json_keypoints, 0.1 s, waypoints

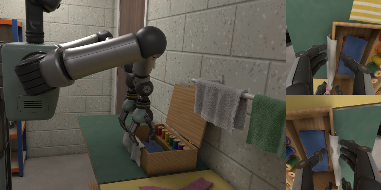R 480 -81 117, 1 0 -100, -100 3 -1, 36, tips 0 -28 145, 23 26 146, 0 26 146, -23 26 146. L 482 81 120, 0 0 -100, 100 -2 0, 36, tips 0 27 145, 23 -26 147, 0 -26 146, -23 -26 147. Base. Camera 104 -1037 527, 35 91 -20, 94 -35 6
{"right": {"points": [478.9, -81.4, 237.3, 507.7, -81.9, 117.5, 451.5, -80.1, 117.2], "thumb": [0.0, -27.8, 144.5], "index": [23.0, 25.8, 146.5], "middle": [0.0, 26.2, 146.5], "ring": [-23.0, 25.7, 146.5]}, "left": {"points": [481.9, 81.8, 239.9, 509.7, 80.7, 119.9, 454.0, 82.0, 119.9], "thumb": [0.0, 27.4, 144.7], "index": [23.0, -26.2, 146.8], "middle": [0.0, -26.0, 146.4], "ring": [-23.0, -25.7, 147.0]}, "base": [0.0, 0.0, 0.000]}

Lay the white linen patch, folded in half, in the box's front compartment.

{"right": {"points": [477.2, -81.8, 237.0, 510.1, -82.6, 117.5, 448.3, -80.7, 116.5], "thumb": [0.0, -30.8, 144.5], "index": [23.0, 28.8, 146.4], "middle": [0.0, 29.2, 146.5], "ring": [-23.0, 28.7, 146.5]}, "left": {"points": [478.7, 81.2, 239.9, 512.5, 80.5, 120.7, 451.3, 81.8, 119.1], "thumb": [0.0, 30.3, 144.7], "index": [23.0, -29.1, 146.8], "middle": [0.0, -29.0, 146.4], "ring": [-23.0, -28.8, 147.0]}, "base": [0.0, -0.4, 0.000]}
